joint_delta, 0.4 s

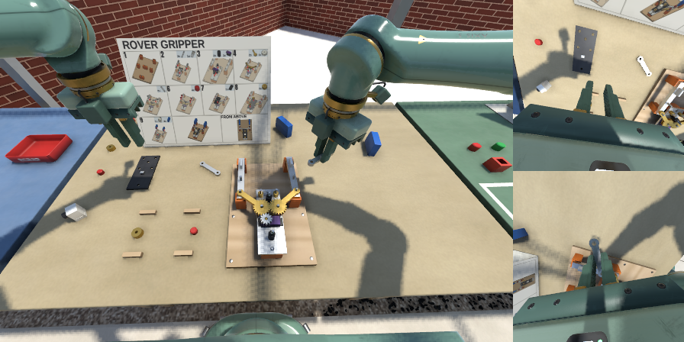R joints 117 39 -101 109 -112 104 -85, 479 -163 117, 0 -1 -100, -85 -52 0, 11. L joints 133 51 -117 104 139 -100 80, 500 271 151, 0 0 -100, 1 -100 0, 21. Torso joints 245. Base. Camera 182 -2 432, 62 -1 -78, -2 -100 0

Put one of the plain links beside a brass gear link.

R481403531536503484568489 B500500500
